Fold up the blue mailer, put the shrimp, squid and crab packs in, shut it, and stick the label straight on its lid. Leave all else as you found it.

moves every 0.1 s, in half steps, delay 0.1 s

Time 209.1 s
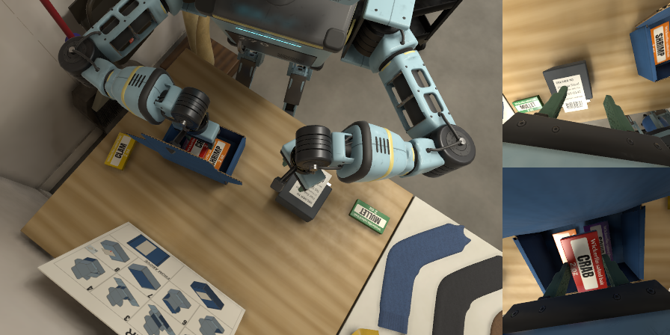C573 R474722335499600502408498539058e406677370 L537700305500600500451500587067e613662310

R498558501e497524511
R499532503
R498520501
R498520501
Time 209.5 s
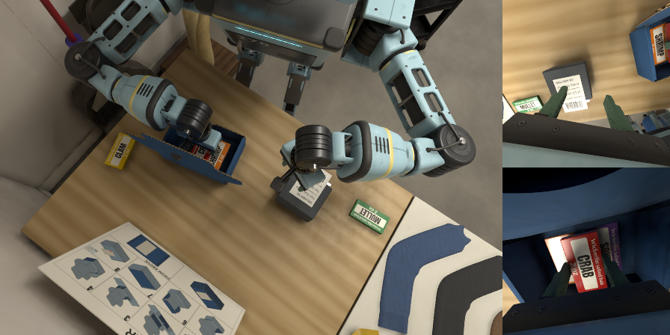C573 R474733335499600501408499539058e407682371 L537700305500600500451500587067e613661310

hold
hold
R501500502
hold
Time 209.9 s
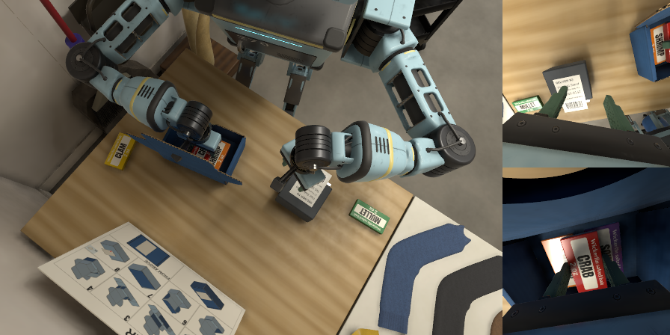C573 R474735335499600501408499539058e407684372 L537700305500600500451500587067e613662310

R500500500500500500514
R500500500500500500513
hold
hold
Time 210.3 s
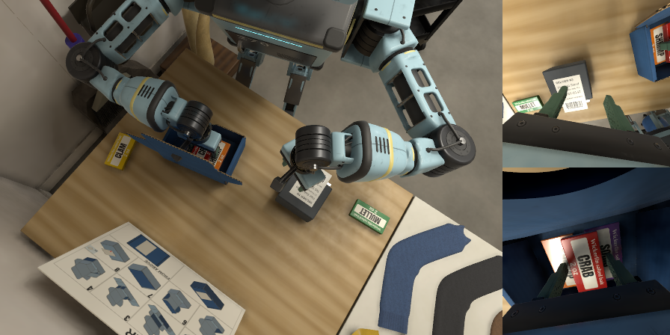C573 R474735335499600501408499539071e407684372 L537700305500600500451500587067e613662310

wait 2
R500496500 L500496500
R499482498e506506506 L500482500e494502502
R499464498e512502511 L498464501498500501500e490496503
R501450497498500501500e512490513 L498450501e491486505
R499444498e514482510 L501442502e489480506
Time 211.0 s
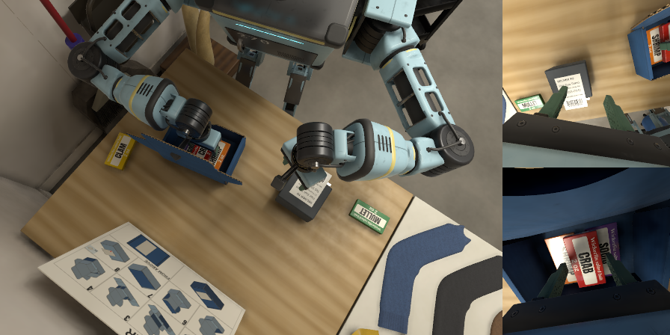C573 R474729334499600501408499539071e409683374 L536694305500600499451501587067e611660311

R499448498498500501500e512474511 L500446500e492472509
R499456498e511470513 L500456500498500501500e495468510
R500456500e512468513 L500456500e495468512
R501458502e513468515 L500458500e496468514
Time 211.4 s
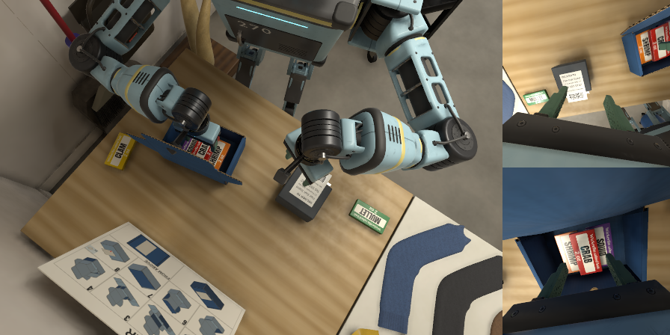C573 R474719334499600500408499539071e410679376 L536684305499600498451501587067e610655312

R500462500e514470519 L500462500e495468516
R500466500e517472522 L500466500e495470518
R501478504502500499500e519478526 L500480500502500499500e497478522
R501496504504500499500e517498522 L500498500504500499500
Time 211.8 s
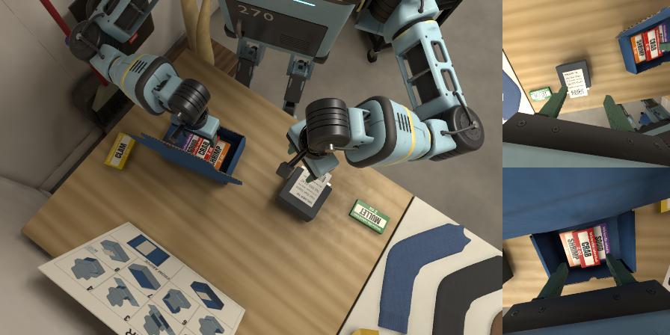C573 R474709334499600500408499539071e415671381 L536674305499600498451501587067e609647317

R501506502 L500508500e494510506
R501508502
hold
hold
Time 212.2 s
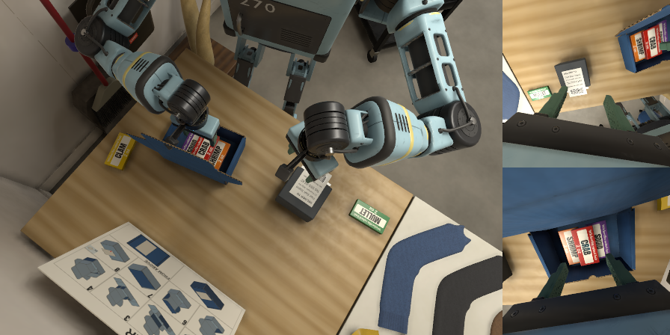C573 R474711335499600502408499539071e416672382 L536676305500600500451500587067e608649318

hold
B494498497
B482494492
B467488485
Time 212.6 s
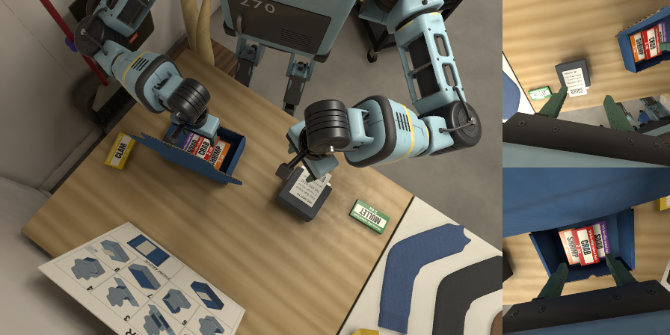C573 R474710335499600502408499539071e416672383 L536675305500600500451500587067e608649318

B455484480
B450483477
B451483477
B459486481
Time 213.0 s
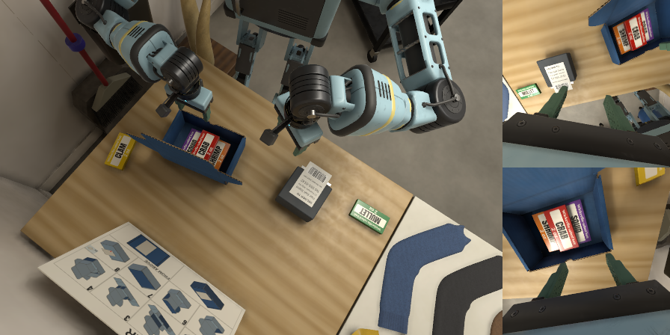C573 R469710358499600501410499544071e413672408 L529675324500600500456500590067e602649332

B472490487
B488496494
hold
hold
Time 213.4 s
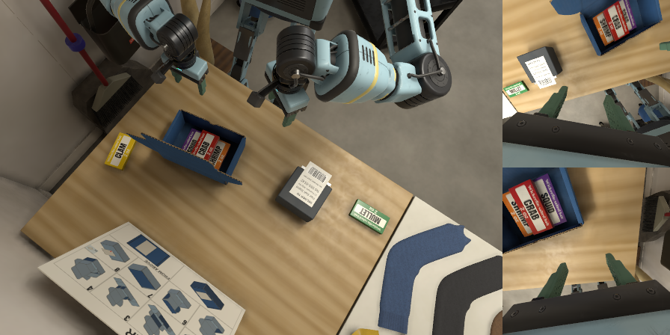C573 R466710375499600501412499548071e412672427 L525674339500600499460501592067e597649343

hold
hold
hold
hold
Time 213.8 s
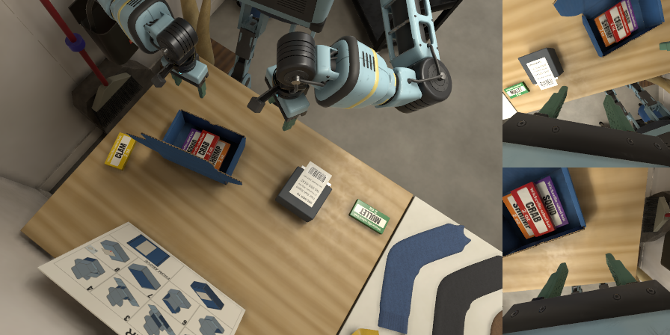C573 R466710373499600501412499548071e412672426 L525675338500600500460500592067e597649343

hold
hold
hold
R490490498499490498495e487480501 L501500491500504504495
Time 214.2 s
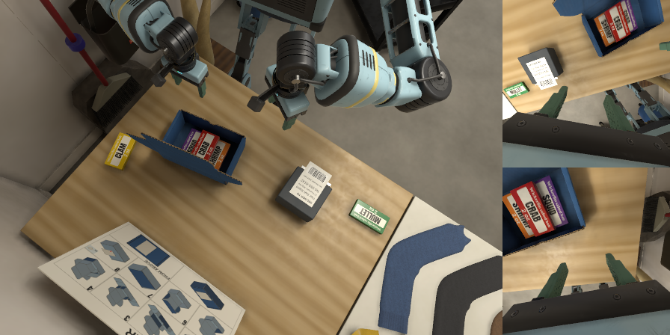C573 R466710373499600502412499548071e412672426 L525675337500600500460500592067e597649343

R482480493497480499500e477462501 L499502478501510508500e518490501
R473470488497474497495 L500504470501514513495e527482502
R470466487496468495500 L498504466502516514500e529480503
R467462484496464495495 L497504462503516516495e528484503
